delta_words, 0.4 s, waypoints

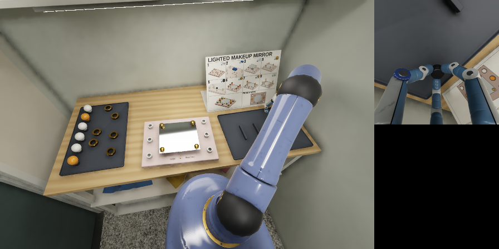R 466 656 574, -4 99 10, -31 -11 94, 20, tips 0 -16 146, 16 9 146, -17 9 146. Base. Camera 706, 0 80 60, 100 0 0

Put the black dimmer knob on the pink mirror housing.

R left 49 up 58 near 133 cw 9 close 15t500513493i481490489m519491490 B500500500
